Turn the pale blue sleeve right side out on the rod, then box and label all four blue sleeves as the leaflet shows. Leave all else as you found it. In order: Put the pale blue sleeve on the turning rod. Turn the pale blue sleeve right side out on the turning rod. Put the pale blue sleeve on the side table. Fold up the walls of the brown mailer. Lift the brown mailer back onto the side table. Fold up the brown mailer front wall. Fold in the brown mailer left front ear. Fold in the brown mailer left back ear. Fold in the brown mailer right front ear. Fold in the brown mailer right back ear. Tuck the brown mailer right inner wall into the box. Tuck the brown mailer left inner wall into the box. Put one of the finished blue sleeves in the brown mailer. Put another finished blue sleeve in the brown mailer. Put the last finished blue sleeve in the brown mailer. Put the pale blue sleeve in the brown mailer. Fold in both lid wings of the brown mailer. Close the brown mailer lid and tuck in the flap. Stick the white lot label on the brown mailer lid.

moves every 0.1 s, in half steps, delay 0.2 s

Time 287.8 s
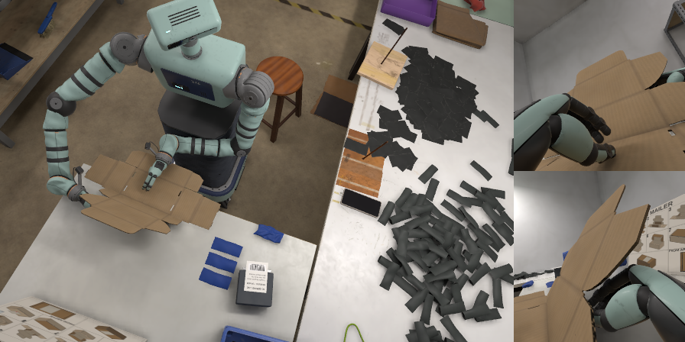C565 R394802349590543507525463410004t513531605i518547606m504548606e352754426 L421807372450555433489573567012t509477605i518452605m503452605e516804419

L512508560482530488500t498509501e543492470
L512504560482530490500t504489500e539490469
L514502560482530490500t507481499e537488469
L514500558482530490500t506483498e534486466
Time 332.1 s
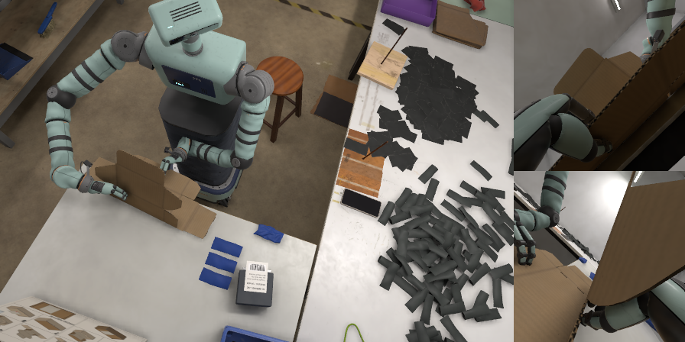C565 R403797356556582491577444469007t514528606i518547606m504548606e350757434 L433812383463526411510597524000t510469604i516459603m501458606e513794400

R482504490509512469500
R486506491512512472500
R490504490519512477500
R492504488526512481500
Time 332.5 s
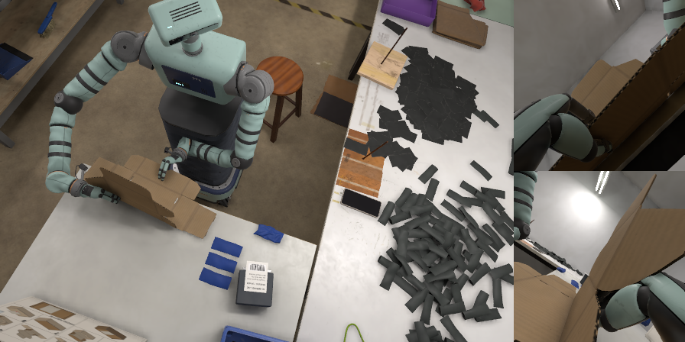C565 R398798353574567490558430458003t513531605i518547606m504548606e355763433 L433812383463526411510597524000t510469604i516459603m501457606e513794400

R494506489530512484500
R494506489530512486500
R495506487531514488500
R493508486531516490500 Lt502475488
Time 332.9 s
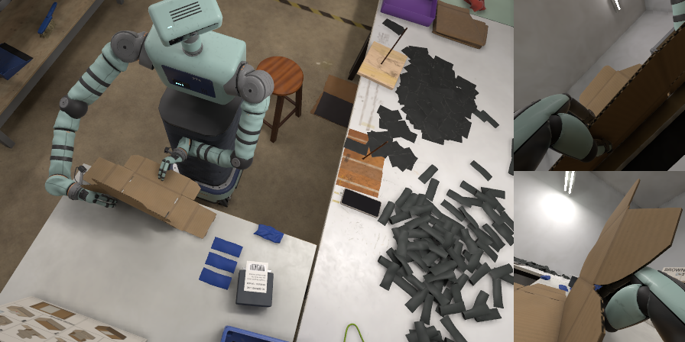C565 R396799351582557496543433439003t513532604i518547606m504548606e357765431 L433812383463526411510597524000t510468604i516459603m501457606e513794400

R490508488528516492500
R492508488526516491500
R497504493517512495500
hold
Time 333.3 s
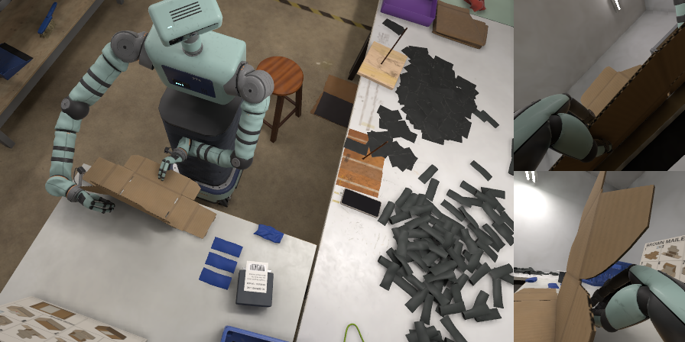C565 R394801347586551498530446421003t513532604i518547606m504548606e358765431 L433812383463526411510597524000t509468604i516459603m501457606e513794400

hold
hold
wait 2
R503496503 Lt501476489
hold
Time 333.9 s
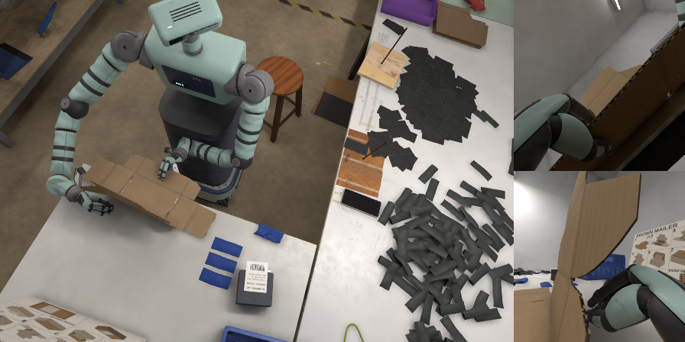C565 R394801347587550498526450418003t513532604i518547606m504548606e357766432 L433812383463526411510597524000t509468604i516459603m501457606e513794400

R502496502
hold
hold
R480492518488498510500 L500498498
R456490534475496519500 L500496498
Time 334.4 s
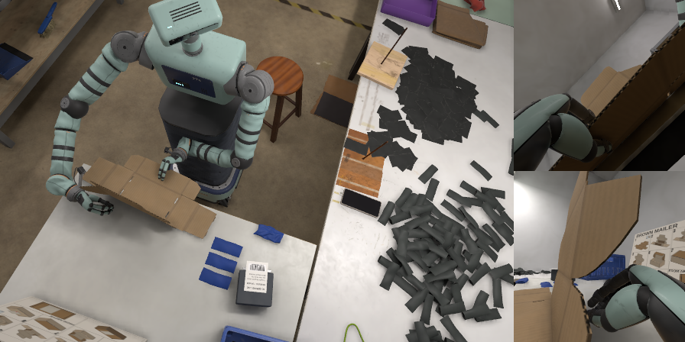C565 R394801347587550498526450418003t513532604i518547606m504548606e357766432 L433812383463526411510597524000t509468604i516459603m501457606e513794400

R446488542471496522500 L500496498
R446488542471496522500
R451486541471494522500
R455486539473494523500
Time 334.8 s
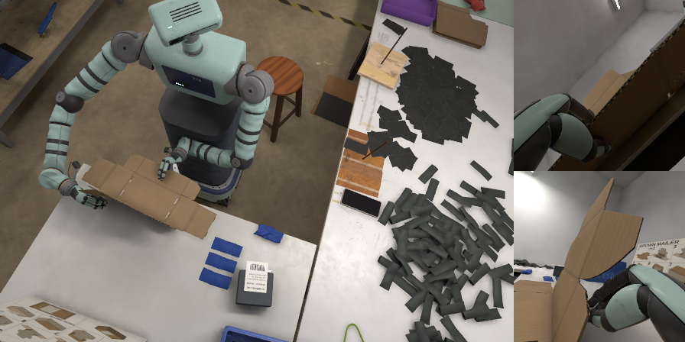C565 R385800353581559491534442426003t513532604i518547606m504548606e351764438 L433811382463526411510597524000t509468604i516459603m501457606e513794400

R470486543475494523500
R488482547478492526500 L502498500t500476489m503511494
R506482548480490528500
R519482547482488529500
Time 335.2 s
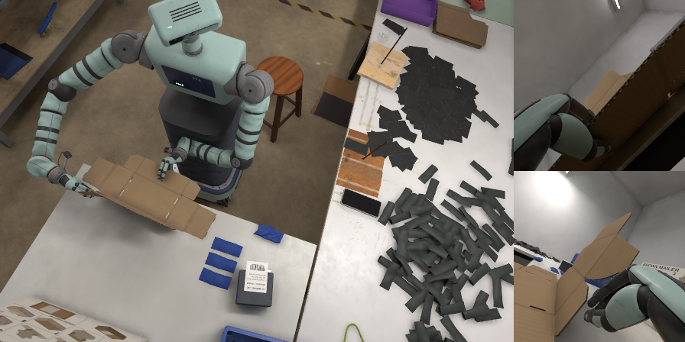C565 R375798362568570479550435443003t513532604i518547606m504548606e342758451 L433811382463526411510597524000t509468604i516459603m501457606e513794399

R529486545486488530500 Lm501512492
R537490537490490529500
R557500512498490528500
R576512488506490528500
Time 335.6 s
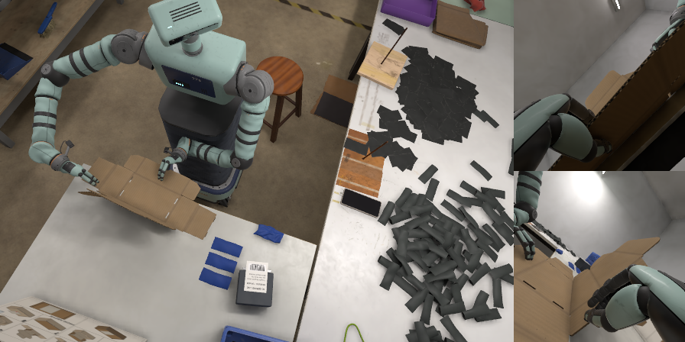C565 R378796371554580475566441454003t513532604i518547606m504548606e338753459 L433811382463526411510597524000t509468604i516459603m504458605e513794399

R591518468511492527500
R594518461513492527500
R585518465512494523500
R571520472509496516500
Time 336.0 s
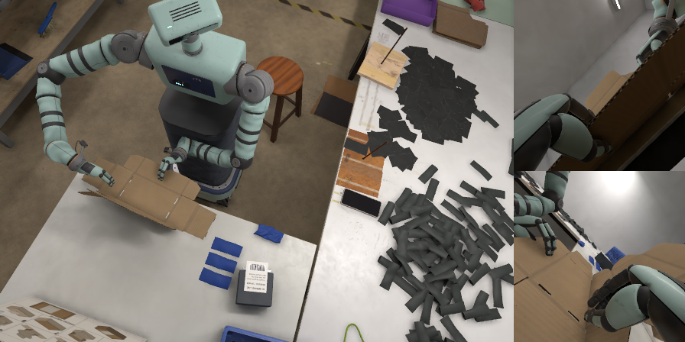C565 R392800370538590480580457458003t513532604i518547606m504548606e338749453 L433811382464526411510596524000t509469604i516459603m504458605e513794400

R550522484
R535522491501500504500
R528522494
R524520493
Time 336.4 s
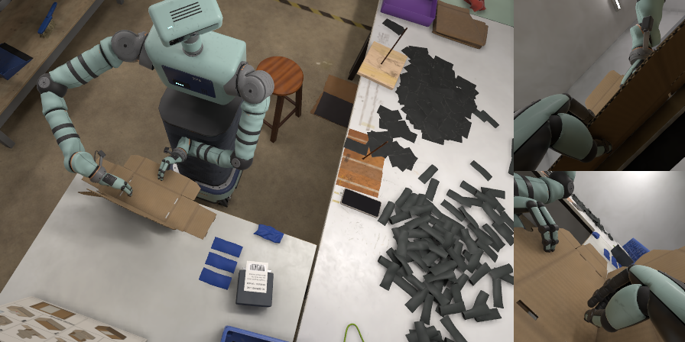C565 R408806363527595487586470459003t513532604i518547606m504548606e345748438 L433811382463526411510596524000t509469604i516459603m504458605e513794400

R515512497
R506504501
Rt500498501
hold
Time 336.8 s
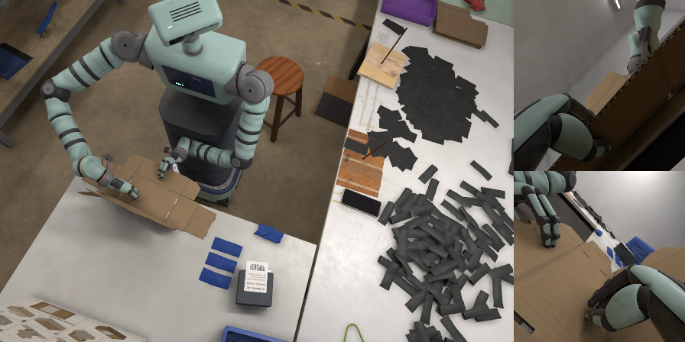C565 R412809362526596487586471458002t512533604i518547606m504548606e346750435 L433811382463526411510597524000t509469604i516459603m504458605e513794400

R504504501t501497501
R504510501
R504514501
R503516503t500496501
R504518501
R506518501t500494502
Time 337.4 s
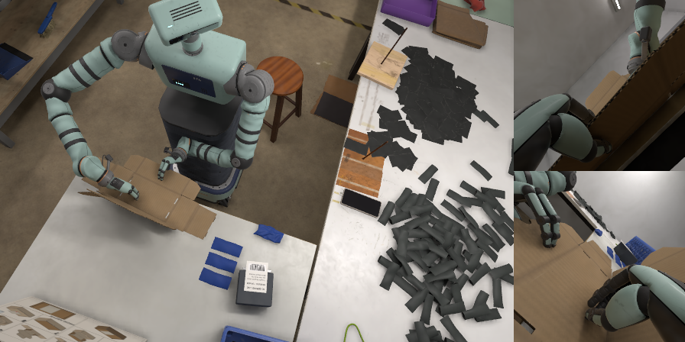C565 R411809362526596487586471458001t513534604i518547606m504548606e346750435 L433811382463526411510597524000t509469604i516459603m504458605e513794399

Rt500493502
Rt500492503
Rt500491503
R506518501
Rt500490503
Rt501489503 Lt501482493i500510495m500509495
R506520501 Lt500494498i500503499m500503499
Rt501488503 Lt500501500i500499500m500499500
Rt500487503 Lt500501500i500499500m500499500
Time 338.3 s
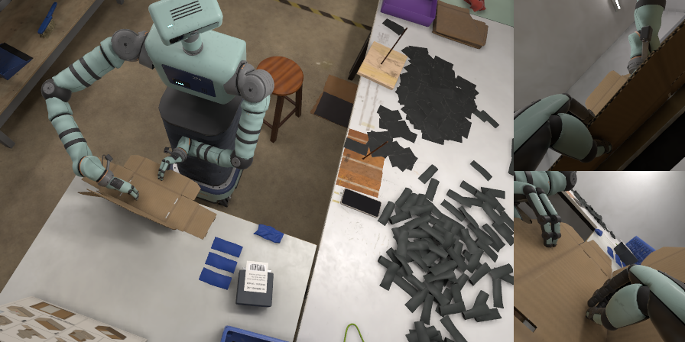C565 R411810362526596487586471458000t513535604i518547606m504548606e347750435 L433811382463526411510597524000t509469604i516459603m504458605e513794399

Rt500486503 Lt500501500i500498500m500498500
Lt500502500i500498500m500498500
Rt500485503 Lt501504499i501494500m501494499
Rt500484503 Lt502503500i501493501m500493500
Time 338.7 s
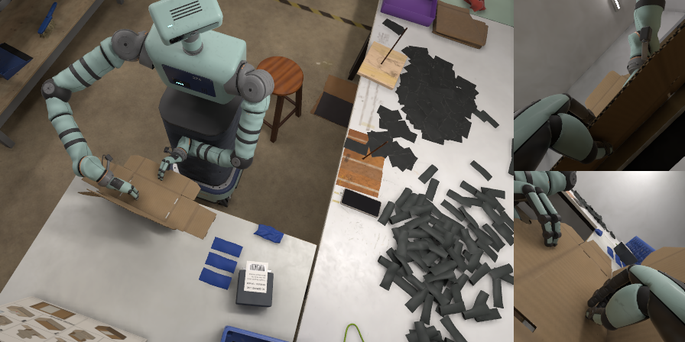C565 R411809362526596487586471458000t513534604i518547606m504548606e347750435 L433812382463526411510596524003t509471604i516456604m504455605e513794399

Lt503501500i501495501
Rt500484503 Li501497501
Rt500483503 L502498498502502498500t502501500i501497501m499497500
L508492500511512496500
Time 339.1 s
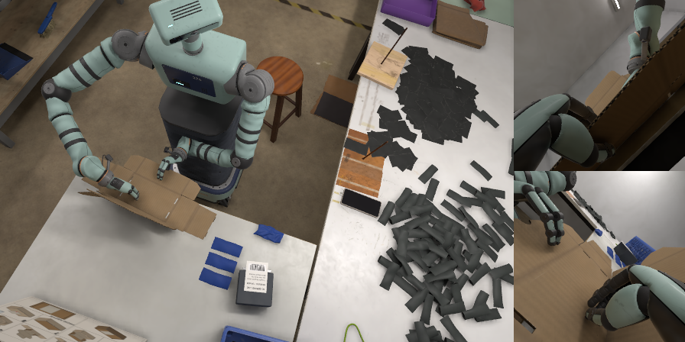C565 R411809362526596487586471458001t513534604i518547606m504548606e347750435 L433811382464526411510596524012t511474604i517450605m504449605e513794399

Rt500482503 L512486501518522492500t501502500i500497500m500497500
L514484501523524488500t500502500i500497500
L512482501523526488500
Rt500482503 L509480504521526486500
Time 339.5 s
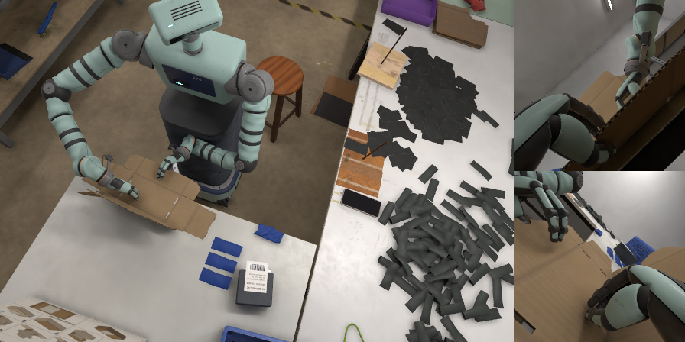C565 R411809362526596487586471458002t513533604i518547606m504548606e347750435 L434810383456537418518593532017t513476604i518447605m503446605e517791394

Rt500481503 L507478506522524484500e518448445
L505476503522524484500t500499500e514440446
L504476501522526484500t500497500i500501500m500501500e513436448
R503522503t500480503 L501472496520526482500m499500500e511426447
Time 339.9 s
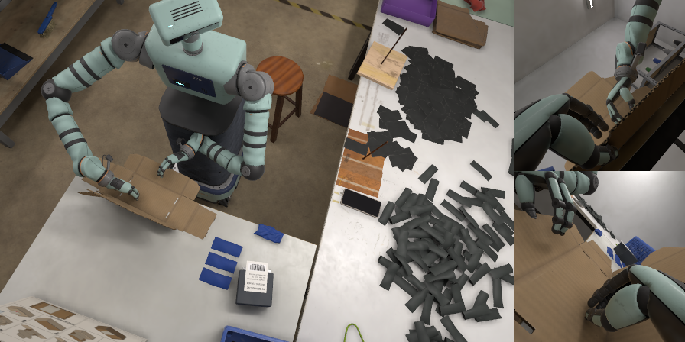C565 R411809362526596487586471458002t513533604i518547606m504548606e347750435 L435806385446557438537582543022t513479605i518445605m504445605e524778379

L496468491518526481500t500497500m500501500e505416446
L491464484516524483500t500493498i500502499m500502499
Rt500480503 L490464478514520484500t500495499i500501500m500501500
L492466472511514488500t500490498i500502499m500501499
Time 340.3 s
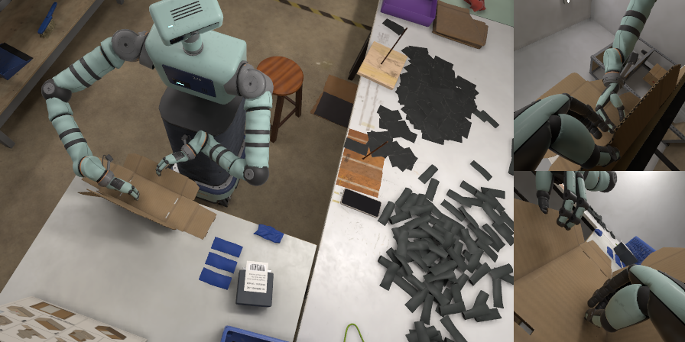C565 R412809362526596487586471458002t513532604i518547606m504548606e347750435 L434801383444571457556570544022t513481605i518446605m503446605e525761368

L489468465506510491500t500485497i500505499m500502499
R503520503 L486474460504504493500t500477493i500509497m500505498e494440482
L484482462t501473491i499511496m500506498e488454487
L487490475502500498500t500480493m500504499e493476494
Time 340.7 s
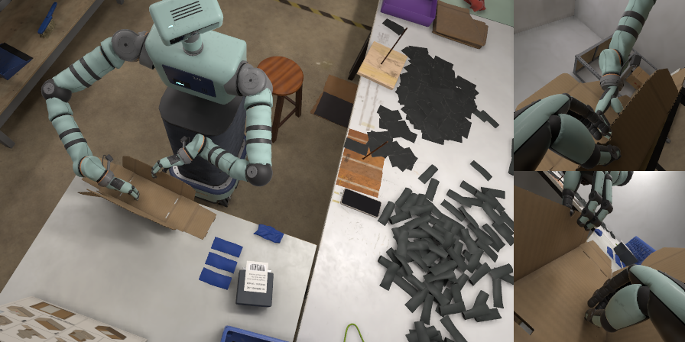C565 R412809362526596487586471458003t513532604i518547606m504548606e347750435 L432795377447578466564563543012t515475604i518452604m503449604e525746363

Rt500480502 L494496489t499489496i500503499m500501500
Rt500481502 Lt498499500i501498501m500497501
Lt498502501i501496502m500497502
L497498495t497502501m500497502
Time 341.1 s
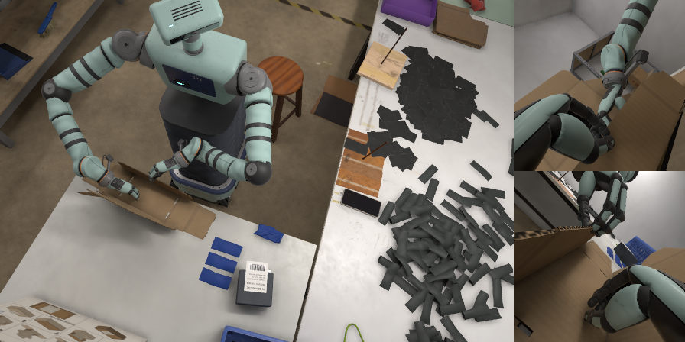C565 R412809362526596487586471459004t513531604i518547606m504548606e347750435 L431794374448579467565562544001t516467602i517455603m503452603e524743362

Rt501482503 L490502488500494498500t497503501i500494502m500497501
R499522504500500498500 L482504478501488496500t497505501i500493502m500497500
Rt501483504 L480510471503488495500t497506501i500492502m500497500
L480516471506488493500t497504501i501493502m500499500
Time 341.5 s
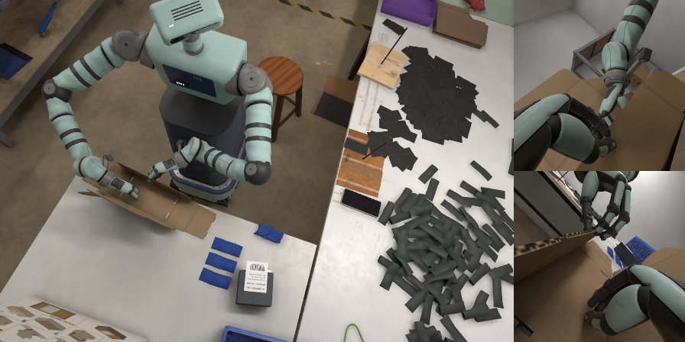C565 R412809362526596487586471459004t513531603i518547606m504548606e347750435 L430794373449579466564561546006t515470604i517454603m503448605e524743362

Rt501484504 L483518474506486493500i501493502e476504499
L485520476506486493500t498500500i501496502m500502500
L483524476506486493500t498496499i501499500m500501500
L484524478506486493500t499492498i501504499m500502500
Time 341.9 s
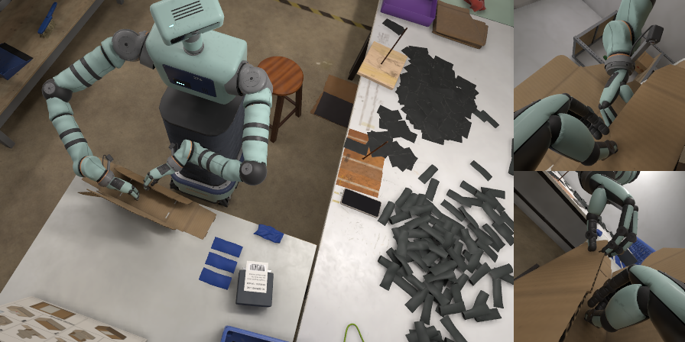C565 R412809362526596487586471458003t513532604i518547606m504548606e347750435 L427797366458583464562555556013t515473604i517449605m503447605e519744362

R503522503 L490516488t500489497i500506498m500502499
L494512491
hold
Lt500494498i500504499
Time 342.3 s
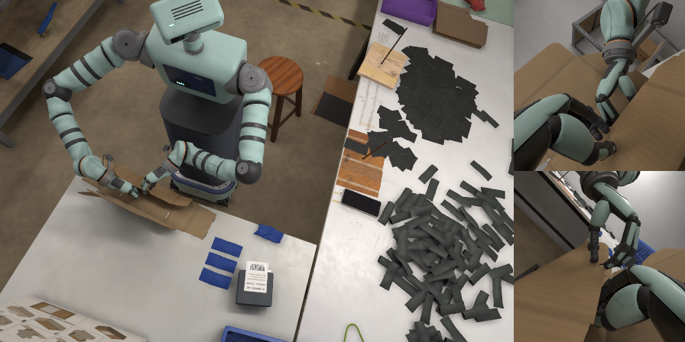C565 R412809362526596487586471459003t512532605i518547606m504548606e347751435 L425799364462585464560552561009t514470604i517449605m503449604e516745363

Rt503484502 L496512491t500495499i500503499m500499500
L496514489t500496499
L495518485
L495520483
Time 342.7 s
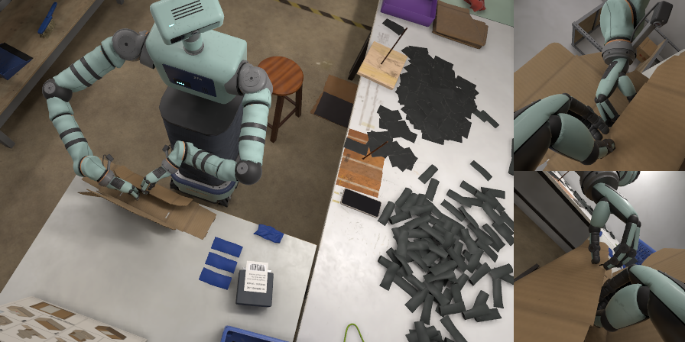C565 R412809362526596487586471459003t512532604i518547606m504548606e347751435 L425799364462585464560552561008t514470603i517449605m503449604e516745363

Rt504484503 L495522485500498500500
R500522502 Lt500494499i500505499m500501500
Rt505485503 L498498498500500500500t500493498i500507498
Li500507498
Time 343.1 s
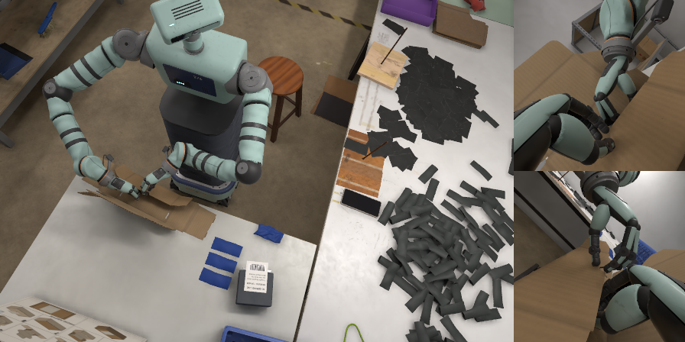C565 R412809362526596486586471459003t511531604i518547606m504548606e347751435 L425800364463586464560552561008t514469603i517448605m503448604e516746363

R502522502 Lm500501500
Rt504484504
Rt503484504
hold
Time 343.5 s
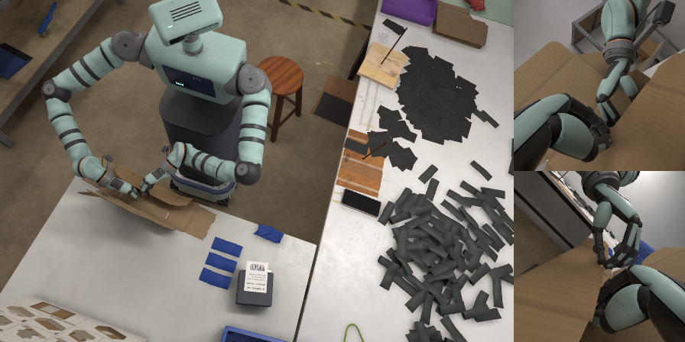C565 R411810362526596487586471458002t514533603i518547606m504548606e347751435 L424799363462586464560552561000t514463601i517452604m503450604e517745363

Lt499510503i501496501m500498501
Rt503483504 L502508498i501495502
L502512498t499509503i501494502
L502514498t499510503
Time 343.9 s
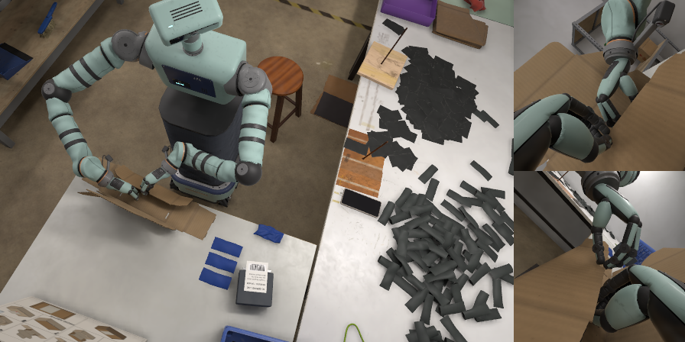C565 R411809362526596487586471459002t513533604i518547606m504548606e347751435 L425799364462585464560552561003t514465602i518450605m503449605e517746363

Rt503483503 L502516498t498513503
L501516496t498515504
Lt498518504i499500500
Rt503482503 L502512498t499520505
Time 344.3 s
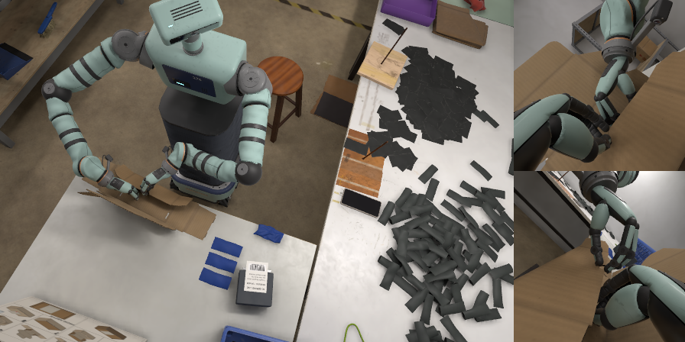C565 R411809362526596487586471459002t513533604i518547606m504548606e347751435 L425800364462585464560552560004t513463601i518446606m503448605e517746363

Lt499522505i499501500
Lt499524505
L505506503500500498500t499527504m500498500
L511488515498504500500t499528504
Rt503481503 L515476526498512502500t499521501i501498499m500497500e513482495
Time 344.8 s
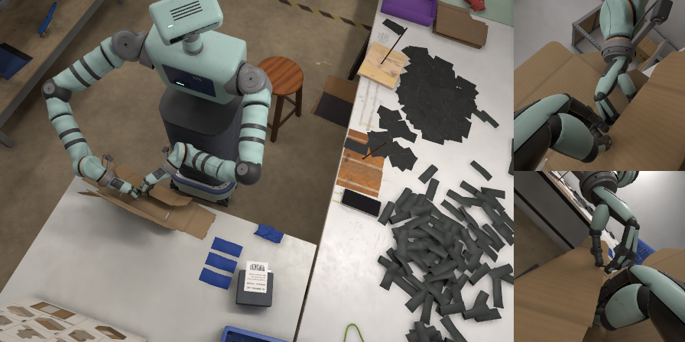C565 R411809362526596487586471459002t513533604i518547606m504548606e347751435 L425800364462585464560552560010t513470603i517446606m503448605e517746363

L520478541495518505500t500499500e519484496
L522488550494522507500t500486499i501500499m500500501e523496499
Rt502481503 L523500554496524507500t500484498m500501500e522502501
R503522505 L524516552497522503500t500487499i500501500m500504500e520508502
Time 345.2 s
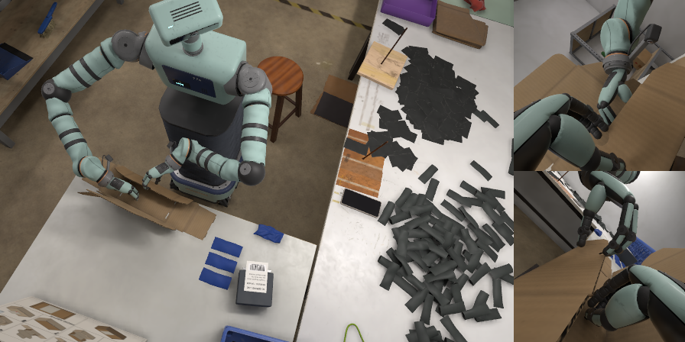C565 R411809362526596487586471459002t513533604i518547606m504548606e347750435 L428795371457583465565556552033t512489606i518443606m503445605e521743362

L525526548497520503500m500504500e517516506
L534534540499522504500t500495500
Rt502482502 L551534519502528502500t500498499i500502500m501501500
L570530498503532503500t501493498i500507499m500506499e573460501
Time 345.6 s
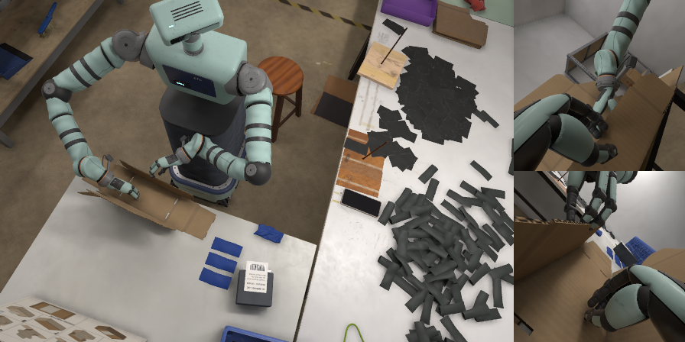C565 R412809362526596487586471459003t513532604i518547606m504548606e347750435 L433796381448580469569560540019t512475605i518443605m502444605e525744363

L580522490503534505500e578448506
L573512495502530502500t501494498i499507498m500505498e580466517
R499516504 L543506499500516498500t500496498i498510497e580510529
Rt495486504i500498499m500498499 L519506498t500496499i498512497m501506498e572544536
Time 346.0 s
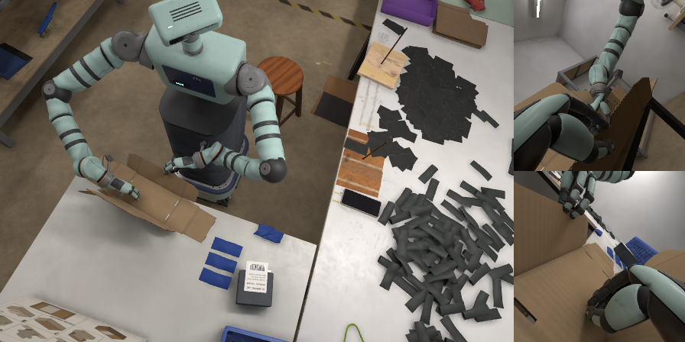C565 R412810362527595487586470459000t518537601i518547606m504548606e347751435 L447800384438577484574564521013t513468603i520440607m503444606e543737365

R497518503t495497501i500494497m500496498 L509504496502500500500t500497499e565556540
R496520501t495504499i499490496m500494497 Lt500497499i497513497e560560545
R498522502t496505498m500493497 Lt500497499m500506498e555560550
Rt496504499 Lt500496499i497513496e546560551
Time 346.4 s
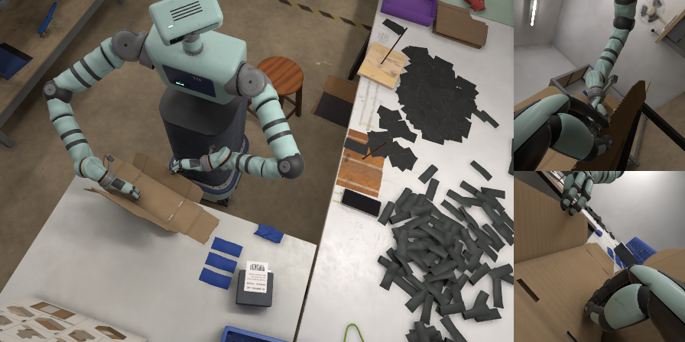C565 R412811362527595487586470459000t519538601i518546605m503549605e347752435 L450801384438578488576563517008t514464602i520441606m503444606e556747372

Lt501496498i498514495m500506497e540558551
L512504492500500502500i498514496e540552553
L536506485499510504500t501497498i498514495m501506497e554536563
Rt498502500i500491497m500501501 L558512479499520506500t500497499i498514496m501506498e568538586
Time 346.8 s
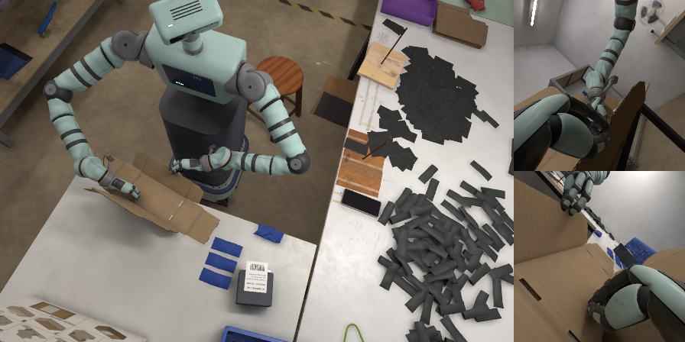C565 R412811362528595487586469459000t516539601i517547605m503542603e347752435 L450801385438578488576563517002t514459600i519443606m503446605e564759382

Rt499500500i500489496 L559522472499522504500t500496499i497515495m501507498
Rt498491504i500497499m500506503 L554528468500520500500t499499500i499509497m500503499
R494522501i499497499m500507504 L546528465500518500500t498502501i499505499m500499501
Rt498489504i499496499m500508504 L541526460500516502500t497501500e499540545
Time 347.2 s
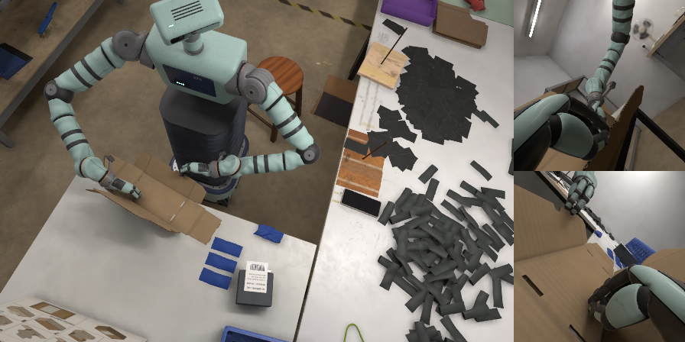C565 R413811362528595487586469459000t515540601i518549606m504542602e347752435 L460802382434575498575566505000t516459600i518449604m504452603e575768400

Rt498487505m500508504 L536524456500514502500t496502501e493528521
Rt497485505i499494498m500508504 L530522453500512502500t493504502i500505498e488514499
R496524499t497482505i499493497m500508504 L511516447500508500500e481508482
Rt497480505i499492497m500508504 L494508440t489504503i500507498
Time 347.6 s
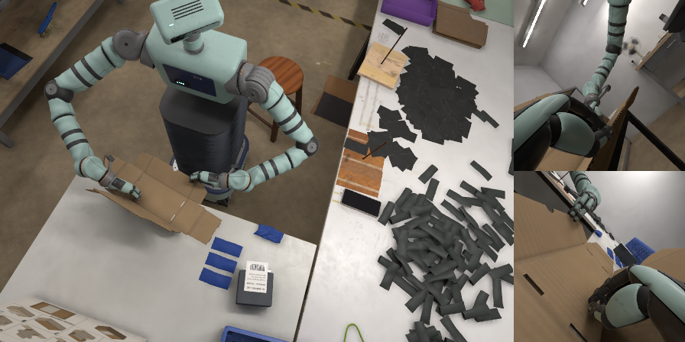C565 R412811362527595486586469459000t514541601i518551607m504545603e347752435 L469805376433574507573568494000t524456598i517448605m504451604e575774406

Rt496478506i500492498m499508505 L488508432i500507498m500501500
Rt497476506i500493498 L484512429t482507505m500501499
R495526495t498474506i500495499m499508504 L478520430i499509497
R495530495t498472505i500499499 L473528433i499511496m500501499
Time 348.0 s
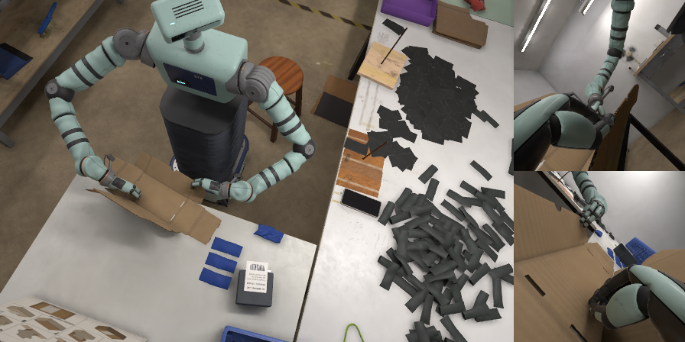C565 R413811363527595486586469459000t513541601i518548605m503547605e347753435 L468803368432573510572569491000t537446590i518447605m504451604e570773400

Rt499471505i499500500m500507503 L467532442i500513496
R497528495t498469505i500499500 L461510461t489505504i500512496m500503500
R498526500t498467505i500499500 L456502476t489498501i500510497
R500524502t497467505 L445500490t489495499m500503499
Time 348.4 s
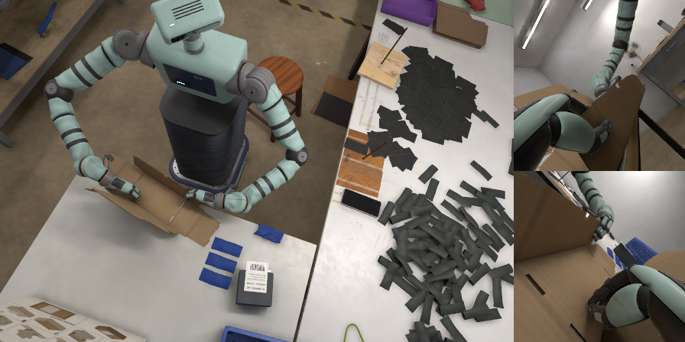C565 R412811362527595486586470459000t514540601i518548605m503548605e347752435 L464804358432573510573568492000t526454597i517451603m504452603e564775394

R500526502t498468504m500497499 L439500508t488496500i501501500m500500499
R500530502t501473503m500494498 L439496520t487500501i501497502m500498501
R492502498500500498500t505481502m500494497 L492500498500500498500t486503502i501492503m500496502
R493504496500500498500t510489501 Lt487502502m500496502
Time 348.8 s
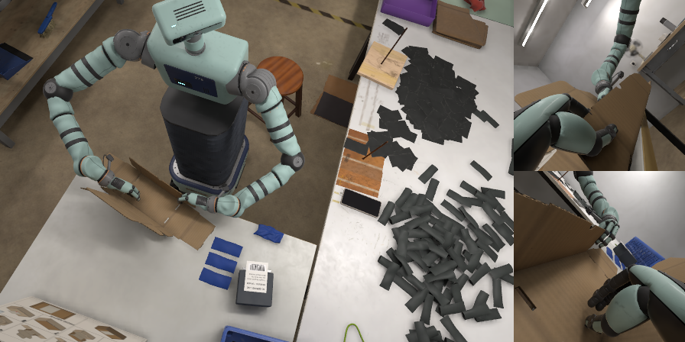C565 R412808362525596486586471459014t507524605i518547605m503553608e346750435 L457803355433574510573568492000t528461600i516460601m504455602e559775390

Rt510494501 Lt490499500i501499500m500499501
Rt507498500 Lt494498500i500503499
R504508509t506501500 L503500503t495496499i500504499m500502500
Rt507504500 Li500505498
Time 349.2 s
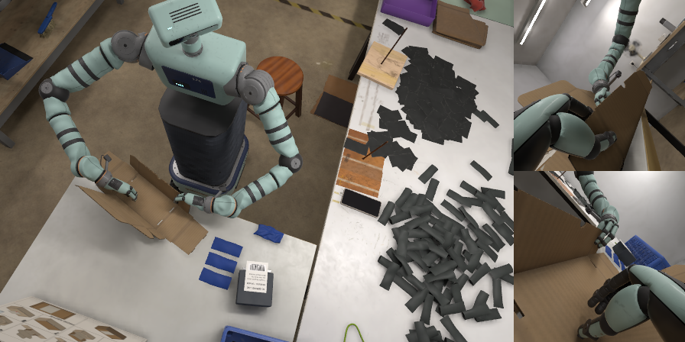C565 R410807361524596486586472458020t510515607i518547605m503548605e346748435 L455803355434574511574567492000t520464602i517451604m504451604e559774389

R501508504t507506500 Lt496494498i500506498m500502499
Rt506508499 Lt496493497
Rt506510499 Lt496495499i500504499
R503504503t505511498 Lt496496499
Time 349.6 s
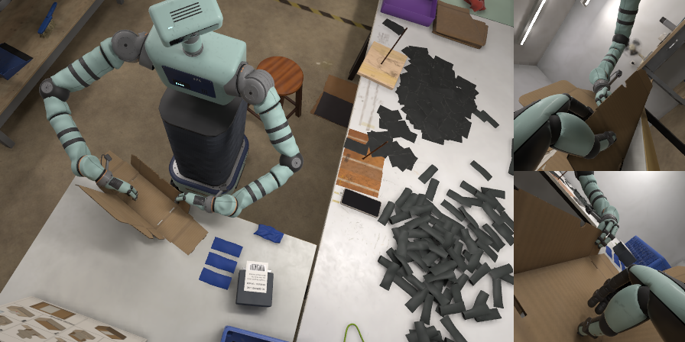C565 R410808361525596486586472458017t512518607i518547605m503548605e346749435 L456803355434574510574567492000t520464603i517452604m504453604e559774390

Rt503509498 L501500506500498500500
Rt499507498 L501500515500492500500t496497499m500499501
Rt496503499 L503500525500488500500t497498499
L503500533500484500500t497496498
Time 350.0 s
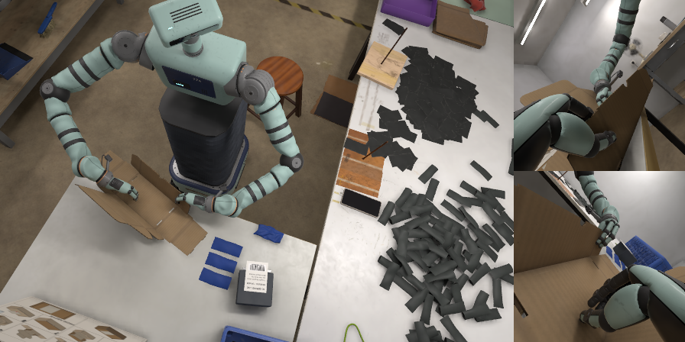C565 R411809361525596487586471458005t517530605i518547605m503548605e346749435 L456803355433574509574567494000t520464603i517452604m504454604e561774391

Rt497499500 L503500535500482500500t498494497i500505498m500501499
L499500535500482502500t498493497
L497500534500482502500t499492497i500507498
L497500534500484500500t499488495i500509496m500502499
